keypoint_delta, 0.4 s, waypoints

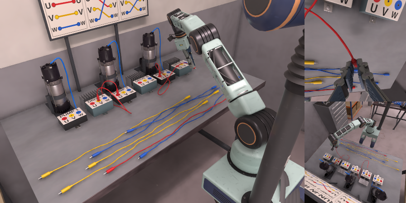R 199 575 1199, 35 93 8, 35 -21 91, 11. Base. Camera 715, -2 56 83, 100 4 0

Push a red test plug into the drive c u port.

R515477531427507551429511526 B500500500
